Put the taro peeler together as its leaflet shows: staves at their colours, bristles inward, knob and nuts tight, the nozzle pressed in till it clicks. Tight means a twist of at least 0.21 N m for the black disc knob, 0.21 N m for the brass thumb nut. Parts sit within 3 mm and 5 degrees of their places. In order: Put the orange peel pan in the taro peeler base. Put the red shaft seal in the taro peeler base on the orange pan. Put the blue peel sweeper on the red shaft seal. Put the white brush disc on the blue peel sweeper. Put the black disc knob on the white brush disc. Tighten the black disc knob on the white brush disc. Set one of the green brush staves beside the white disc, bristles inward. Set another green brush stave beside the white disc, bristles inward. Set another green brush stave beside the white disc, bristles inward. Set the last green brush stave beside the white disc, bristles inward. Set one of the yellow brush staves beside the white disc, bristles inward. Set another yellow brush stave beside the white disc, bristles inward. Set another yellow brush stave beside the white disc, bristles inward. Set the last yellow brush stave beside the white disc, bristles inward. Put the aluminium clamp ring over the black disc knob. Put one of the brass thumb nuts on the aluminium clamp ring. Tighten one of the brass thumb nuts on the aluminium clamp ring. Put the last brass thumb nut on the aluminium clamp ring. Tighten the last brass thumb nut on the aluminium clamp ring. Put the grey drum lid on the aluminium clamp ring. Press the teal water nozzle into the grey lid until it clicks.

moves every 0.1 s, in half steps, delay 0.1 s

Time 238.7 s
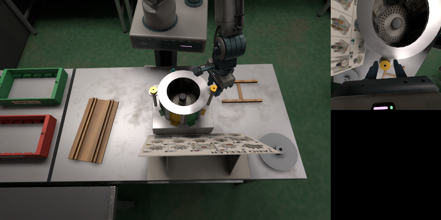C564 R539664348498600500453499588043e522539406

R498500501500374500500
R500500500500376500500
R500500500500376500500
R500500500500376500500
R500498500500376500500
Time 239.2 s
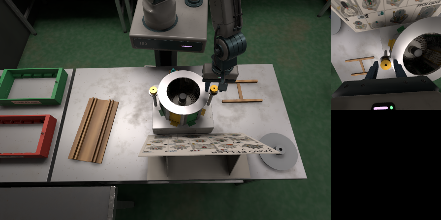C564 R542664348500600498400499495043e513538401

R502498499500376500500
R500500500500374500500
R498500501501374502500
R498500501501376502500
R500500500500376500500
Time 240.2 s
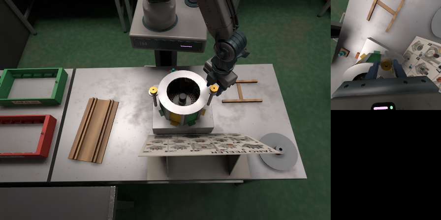C564 R541664352502600500565499424043e497540392

R500500500500374500500
R498502501500376500500
R498502501500376500500
R498500501500376500500
R498500501500384500500
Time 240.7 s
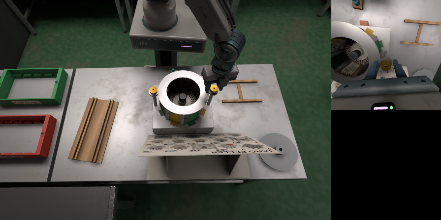C564 R538665351500600502596500527043e487544386

R500500500500424500500
R500500500500478500474
R503500501500546500500
R503500503500596500500
R501500504500620500500
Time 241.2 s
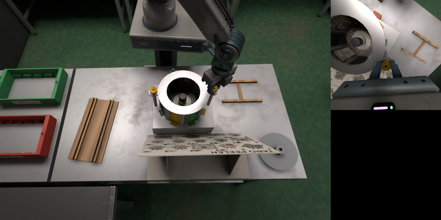C564 R538664351499600501588500547027e483547383

R501500504500626500500
R499500503500628500500
R499500503500626500500
R499500503500626500500
R499500503500626500500
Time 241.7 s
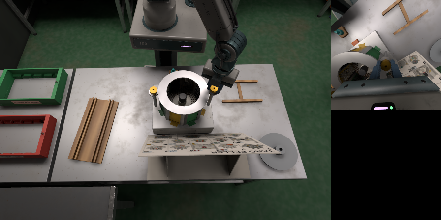C564 R540665352501600501581500442027e493542389

R497500503500628500500
R497500503500628500500
R498500505500628500500
R498500505500626500500
R498500505500626500500
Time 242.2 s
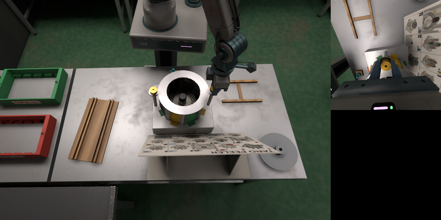C564 R542665350502600500482500402027e502540394

R498500507498626501500
R498500507498626501500
R499500509500628500500
R499500509500628500500
R499500509500626500500
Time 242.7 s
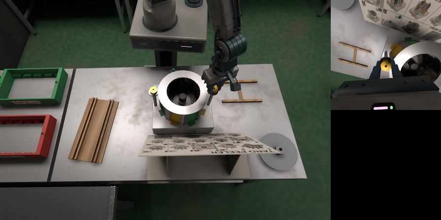C564 R542665348500600498404500474027e510539399

R499500509500626500500
R499500509502626499500
R501500508502626499500
R500500506502626499500e540504522
R500500506500626500500
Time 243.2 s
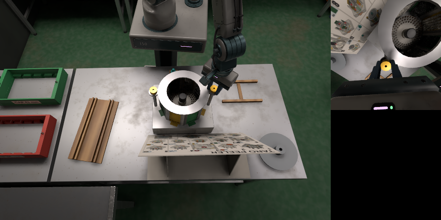C564 R539665347498600499434500575027e518539403

R502500506500626500500
R502500506500626500500
R502500506500626500500
R504500505500628500500
R504500505500628500500
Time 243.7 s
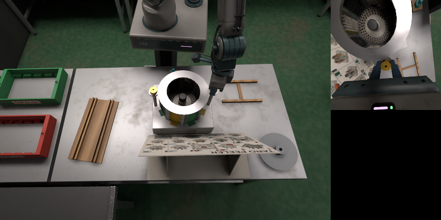C564 R537665349498600501539500592027e528541408

R503500503500626500500
R505500502500618500500
R504500501500576500500
R504500501500530500500
hold
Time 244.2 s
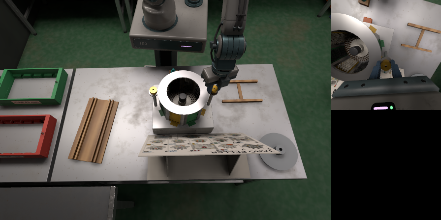C564 R538665351500600502596500527027e537544413

hold
R500500500
hold
hold
hold
R500500500500452500516
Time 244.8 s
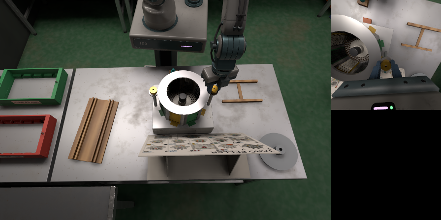C564 R538665351500600502596500527027e537544413

R500502500500404500500
R501502502500380500500
R501500502500378500500
R500498500499378498500
R499498498499378498500
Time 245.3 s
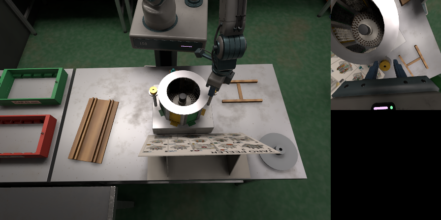C564 R538665350498600501541500591043e530541410

R500500500500378500500
R501500502500378500500
R500500500500380500500
R497500499500380500500
R499500498500378500500
